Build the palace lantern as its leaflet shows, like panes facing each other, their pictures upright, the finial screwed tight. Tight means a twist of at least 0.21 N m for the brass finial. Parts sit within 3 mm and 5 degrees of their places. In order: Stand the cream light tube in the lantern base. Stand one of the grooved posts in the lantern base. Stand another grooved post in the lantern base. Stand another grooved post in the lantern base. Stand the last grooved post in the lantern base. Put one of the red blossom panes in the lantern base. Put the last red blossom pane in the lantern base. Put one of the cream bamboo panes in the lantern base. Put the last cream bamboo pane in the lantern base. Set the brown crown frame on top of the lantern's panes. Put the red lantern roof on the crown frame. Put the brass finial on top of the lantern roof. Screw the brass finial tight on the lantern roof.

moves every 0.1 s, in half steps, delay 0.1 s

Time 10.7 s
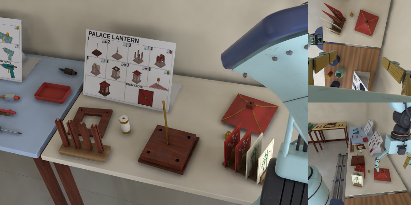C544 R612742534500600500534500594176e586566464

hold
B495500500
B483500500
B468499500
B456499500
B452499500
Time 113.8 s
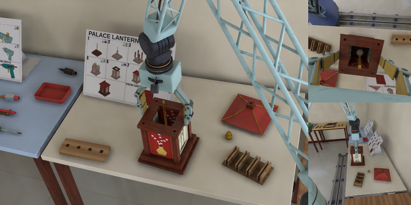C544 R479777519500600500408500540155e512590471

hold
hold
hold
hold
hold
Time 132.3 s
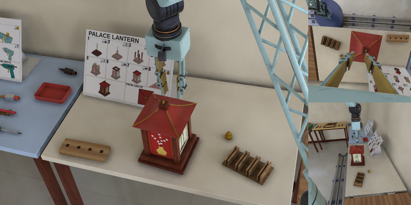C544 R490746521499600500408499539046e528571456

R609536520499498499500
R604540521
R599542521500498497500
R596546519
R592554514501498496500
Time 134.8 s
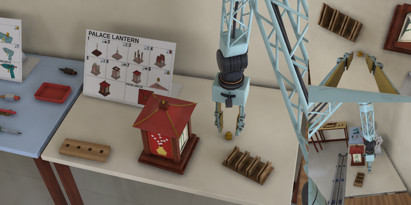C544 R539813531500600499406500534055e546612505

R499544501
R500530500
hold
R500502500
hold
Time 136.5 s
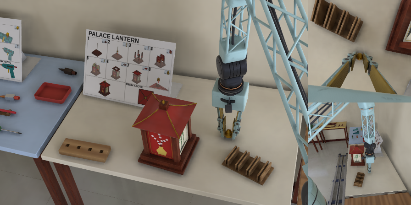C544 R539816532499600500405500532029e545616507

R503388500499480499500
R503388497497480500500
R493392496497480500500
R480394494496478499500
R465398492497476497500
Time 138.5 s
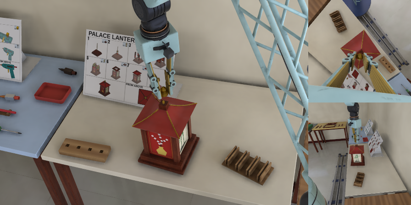C544 R480746519502600500408501462029e523573455

R500504500
R500502500
hold
hold
R497514500
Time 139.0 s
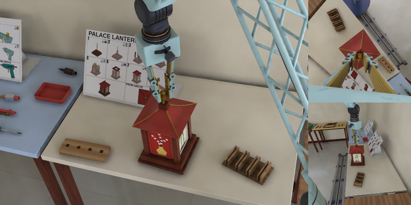C544 R480748519500600500408500462029e523574456

R497526497
R497524500
R500514500
R500510500
R500510500
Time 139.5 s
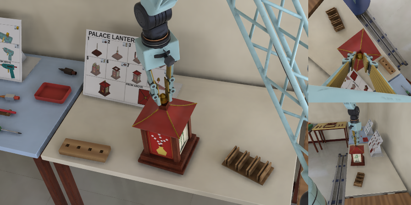C544 R479752519500600500408500462029e521576458

R500506500
hold
hold
R499506501500534500500
R499508501500568500500
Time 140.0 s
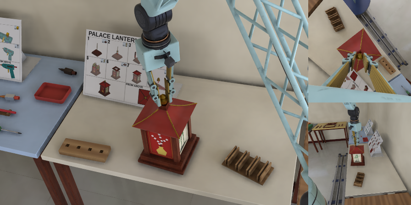C544 R479753519500600500408500462029e521576458

R499508501500582500500
R497508500500582500500
R497506500500582500500
R497506500500582500500
R497508500500582500500
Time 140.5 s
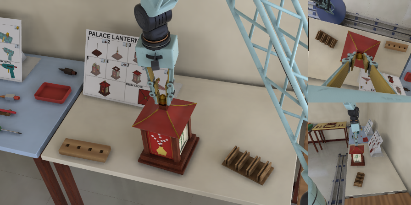C544 R479753519500600500405500530029e521576458

R497508500500582500500
R497508500500582500500
R497508500499582501500
R497508500499582501500
R497508500500582500500
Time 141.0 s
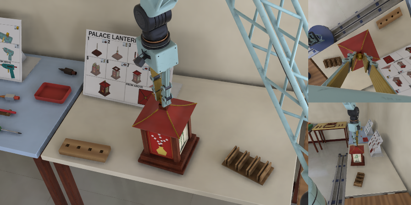C544 R479753519500600500451500587029e520576458

R496508501500582500500
R496508501499582501500
R496508501499582501500
R496508501500582500500
R496508501500582500500
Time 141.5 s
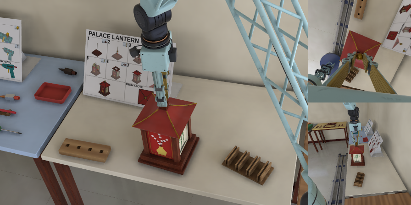C544 R479753519500600500524500597029e520576458

R497508500500582503500
R497508500500584503500
R499508501499586501500
R497508503500586500500
R499508501500584500500
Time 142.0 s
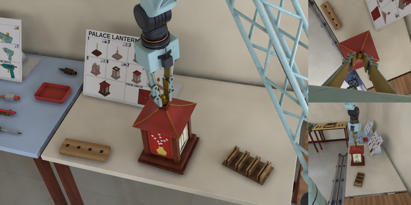C544 R479753519500600500585500553029e520576459

R497508500501584501500
R499508501501586501500
R499508501500584500500
R499508501499584501500
R499508501499586501500
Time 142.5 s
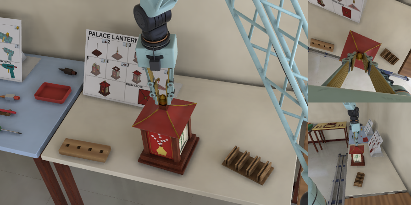C544 R479753519500600500598500478028e520576459

R499508501501586501500
R499510501501584499500
R499510501500584500500
R499510501500584500500
R499510501501584501500
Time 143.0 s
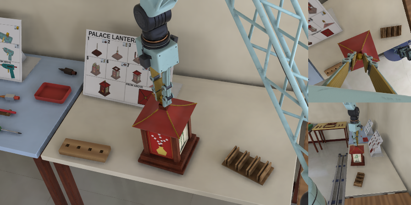C544 R479753519501600500554499416028e520576459

R497510500500582500500
R497508500500582500500
R499508499500582500500
R499508499500582500500
R499506499500582500500
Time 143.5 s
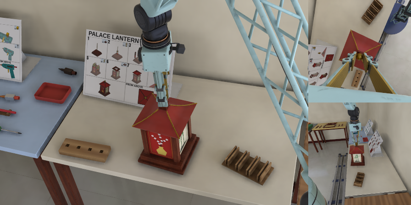C544 R479753519501600500481500402028e520576459

R499506499500582500500
R499506499500570500500
R499506499500538500500
hold
hold
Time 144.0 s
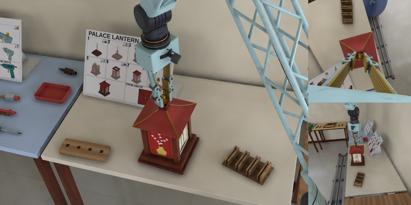C544 R479753519501600500428500431028e520576458

R499506499500500500514
R499506499500500500509
hold
hold
hold
R500498500499474501500
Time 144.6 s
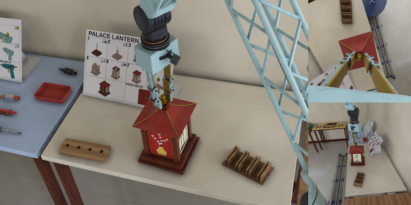C544 R479754519501600500427500431038e520577459

R500496500499440501500
R500496500500422500500
R499494501501418501500
R499496501500418500500
R500496503500418500500
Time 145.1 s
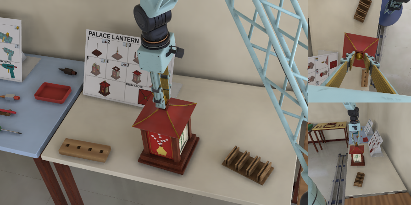C544 R479753519500600500471500404038e520576458

R497498500500418500500
R500500500500418500500
R500502500500420500500
R500502500500420500500
R501500499500420500500
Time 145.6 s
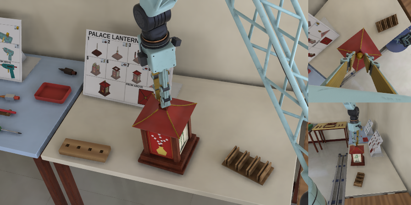C544 R479753519500600500545500411038e520576458

R501500499500418500500
R501500501499418501500
R501500501499418501500
R500500500500420500500
R499498499500420500500
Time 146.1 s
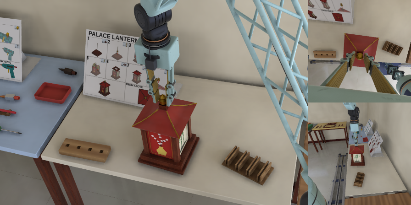C544 R479753519500600500594500467038e521576458

R500498500500418500500
R501500501500418500500
R500500500500418500500
R500502500500418500500
R500502500500418500500
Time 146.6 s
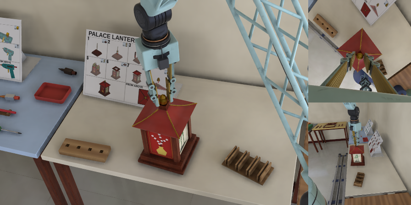C544 R479753519500600500591500541038e521576458

R499500499500420500500
R499500499500420500500
R500500500500420500500
R500500500500418500500
R500498500500418500500
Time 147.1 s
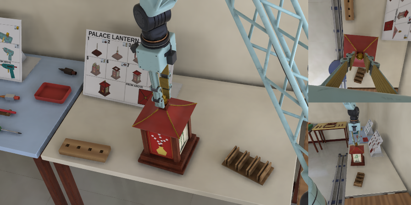C544 R479753519500600500537500593038e520576458

R500498500500420500500
R501500501499420501500
R501502501499418501500
R500500500501418501500
R499500499501418501500
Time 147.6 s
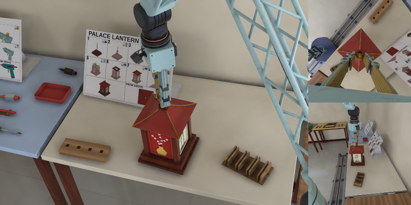C544 R479753519500600499463501593038e521576458

R499500499500418500500
R501502501500420500500
R500500500500420500500
R501498499500420500500
R500500500500418500500
